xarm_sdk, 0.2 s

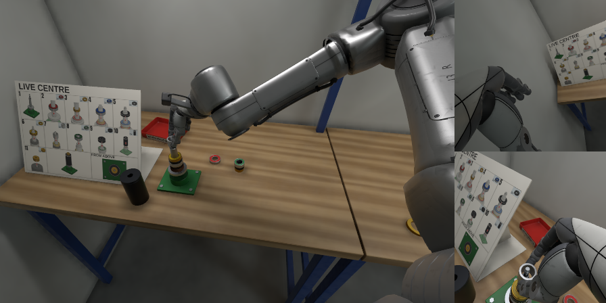R 636 -50 178, 0 39 -92, 100 0 0, 11, tips 15 30 134, 16 68 135, 7 48 71, -11 44 63. L 460 523 501, 0 0 -100, -100 0 0, 104, tips 9 10 133, 25 -112 135, 7 -113 135, -11 -113 131. Base. Head -20 41. Camera 134 -27 558, 70 -26 -66, -34 -94 0
right.set_servo_cartesian([636.2, -49.8, 177.8, 179.9, -23.1, 89.8])
right.set_gripper_position(94)
right.move_thumb(15.2, 30.2, 133.8)
right.move_index(16.4, 68.1, 135.1)
right.move_middle(7.3, 47.6, 71.2)
right.move_ring(-10.6, 44.2, 63.2)
left.set_servo_cartesian([460.1, 523.5, 500.5, 179.9, -0.1, -90.0])
left.set_gripper_position(850)
left.move_thumb(8.8, 9.9, 133.1)
left.move_index(24.9, -112.5, 134.8)
left.move_middle(6.5, -112.6, 135.3)
left.move_ring(-11.4, -113.2, 131.3)
base.move(0.0, 0.0, 0.0)
head.move(-20.1, 41.5)

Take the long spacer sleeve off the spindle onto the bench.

right.set_servo_cartesian([635.0, -52.1, 209.0, 180.0, -23.0, 89.8])
right.set_gripper_position(0)
right.move_thumb(16.2, 47.2, 128.8)
right.move_index(19.3, 51.8, 129.9)
right.move_middle(7.2, 47.6, 68.2)
right.move_ring(-10.6, 44.6, 61.2)
left.set_servo_cartesian([460.3, 523.5, 500.5, 179.9, 0.0, -90.0])
base.move(0.0, -0.1, 0.0)
